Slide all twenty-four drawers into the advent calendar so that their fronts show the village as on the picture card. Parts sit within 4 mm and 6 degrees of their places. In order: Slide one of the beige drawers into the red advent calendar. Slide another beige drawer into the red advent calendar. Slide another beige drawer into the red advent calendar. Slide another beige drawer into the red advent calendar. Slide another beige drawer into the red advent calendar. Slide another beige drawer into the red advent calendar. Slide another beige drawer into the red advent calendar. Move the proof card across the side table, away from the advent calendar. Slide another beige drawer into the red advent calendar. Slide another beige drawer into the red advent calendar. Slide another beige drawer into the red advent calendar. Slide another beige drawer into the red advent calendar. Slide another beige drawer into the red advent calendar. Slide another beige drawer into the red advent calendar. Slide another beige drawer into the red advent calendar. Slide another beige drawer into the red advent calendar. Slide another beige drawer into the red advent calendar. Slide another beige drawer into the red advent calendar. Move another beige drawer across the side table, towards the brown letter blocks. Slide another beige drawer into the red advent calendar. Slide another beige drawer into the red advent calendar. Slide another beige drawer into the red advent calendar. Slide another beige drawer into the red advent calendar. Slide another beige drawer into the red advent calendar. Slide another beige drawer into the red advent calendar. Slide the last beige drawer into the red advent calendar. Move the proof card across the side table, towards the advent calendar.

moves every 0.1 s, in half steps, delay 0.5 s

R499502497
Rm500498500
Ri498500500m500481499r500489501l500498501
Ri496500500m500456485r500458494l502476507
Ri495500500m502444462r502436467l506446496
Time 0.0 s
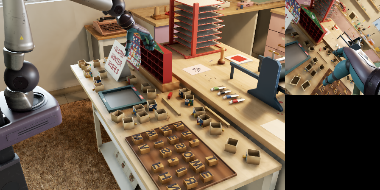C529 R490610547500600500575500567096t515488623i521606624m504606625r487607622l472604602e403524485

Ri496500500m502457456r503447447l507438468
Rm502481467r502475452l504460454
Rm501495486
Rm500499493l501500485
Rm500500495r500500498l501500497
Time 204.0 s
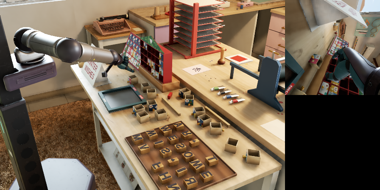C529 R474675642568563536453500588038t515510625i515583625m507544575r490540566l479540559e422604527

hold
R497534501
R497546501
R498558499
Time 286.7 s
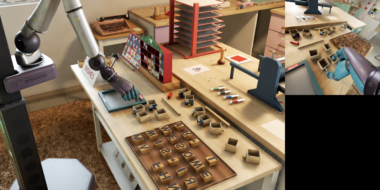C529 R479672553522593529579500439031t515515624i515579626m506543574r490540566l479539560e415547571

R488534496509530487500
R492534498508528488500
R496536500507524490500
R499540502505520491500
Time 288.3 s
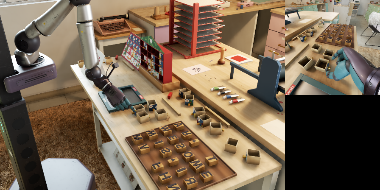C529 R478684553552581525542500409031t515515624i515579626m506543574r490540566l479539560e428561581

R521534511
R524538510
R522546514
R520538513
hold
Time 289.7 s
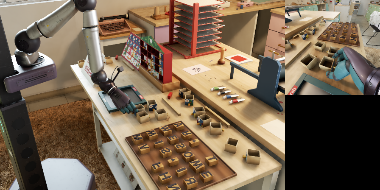C529 R484690556553581525542500409031t515515624i515579626m506543574r490540566l479539560e433567584

Rt501507499i501492498m500500498r500500498l500500498
Rt501512498i501488497m500500497r500500497l501500497
Ri501489498m500500497
Rt501513498i501489498m500500497r500500497l501501497
Rm500500497r500500497
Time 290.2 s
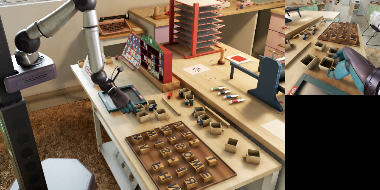C529 R484690556553581525542500409025t515518625i515574626m506543574r490540566l479539560e433567584

Rm500500497l500500498
Rt500512498m500500497r500500497l500500498
hold
R498494499m500500497r500501497l500501498
R498482499
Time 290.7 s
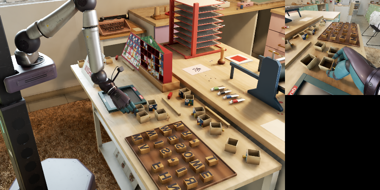C529 R484690556553581525542500409024t515519624i515573625m506544570r490540562l479540556e433567584

R498468499t501512498m500500497r500501498l500501498
R498458504
R498446513
R497438523m500501499r499501499l500501499
R499436542
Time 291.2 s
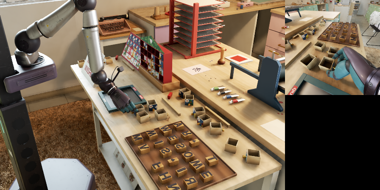C529 R484689556553581525542500409024t515519624i515573625m506544566r490541558l479540553e432566584

R502442562501500498500
R508448581
R512456591
R509476597e448472593
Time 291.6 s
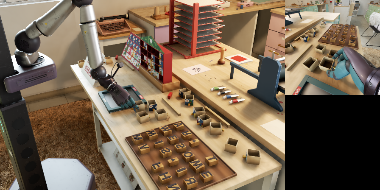C529 R484681557553581525542500409024t515519624i515573625m506544564r490541557l478541551e427559586

R514472597
R509476592
R509482588
R511472584501500498500
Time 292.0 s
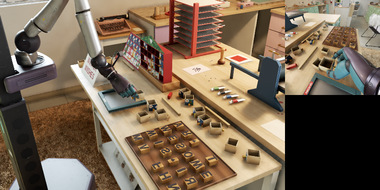C529 R485671568554580525542500409025t515519624i515573625m506545563r490542556l478542551e418550597

R509476583
R508478581
R508482578501500498500
R508482572
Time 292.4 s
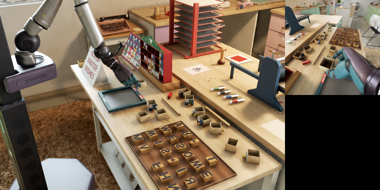C529 R487665584554580525542500409025t515519624i515573625m506545563r490542556l478542551e411548612

R510482568
R510484564
R512486560
R513488554
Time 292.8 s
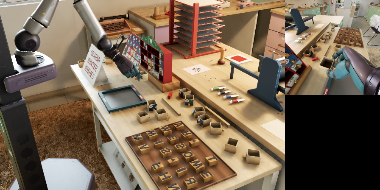C529 R489661598554580525542500409025t515519624i515573625m506545563r490542556l478542551e403549624

R515490546
R519492541
R525492535
R530496529
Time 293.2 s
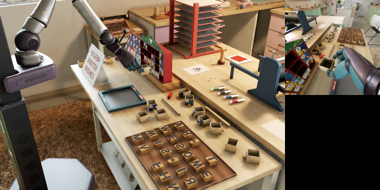C529 R491657610555580525542500409025t515519624i515573625m506545563r490542556l478542551e397551633

R533498523
R531500518
R529502515
R521504508501500498500
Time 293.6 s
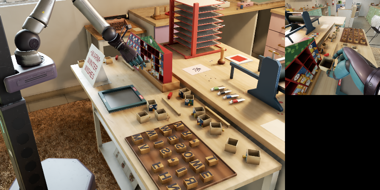C529 R494655619555580525542500409025t515519624i515573625m506545563r490542556l478542551e397550633

R512504504
hold
hold
hold
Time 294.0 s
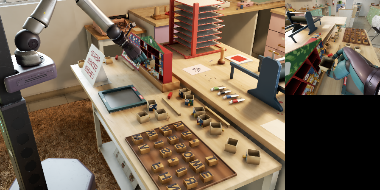C529 R500654623555580525542500409025t515519624i515573625m506545563r490542556l478542551e400551631

R501502498502496501500
R503502499504494502500
R505502498504492500500
R505504498504492500500
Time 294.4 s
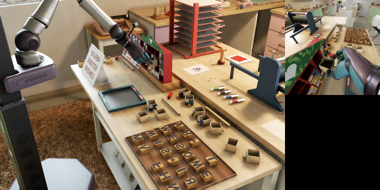C529 R502654624555579525542500409025t515519624i515573625m506545563r490542556l478542551e402552631

hold
R501504498
hold
hold
hold
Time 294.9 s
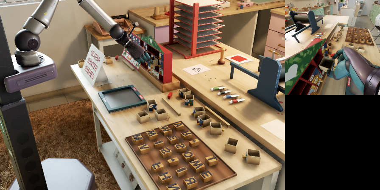C529 R503654625554579529546502411025t515519624i515573625m506545563r490542556l478542551e402552631

hold
R499502497
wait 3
R499502497498500499500
hold
R501504498499500497500
R503504499
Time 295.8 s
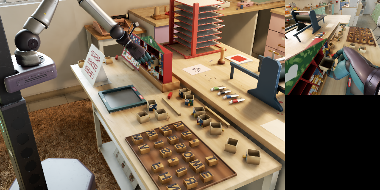C529 R504654625553579530547502412025t515519624i515573625m506545563r490542556l478542551e402552631

R506504501
R510502503500500500500
R513502505t502512498r500501499
R515502505
R515502505
R515504505
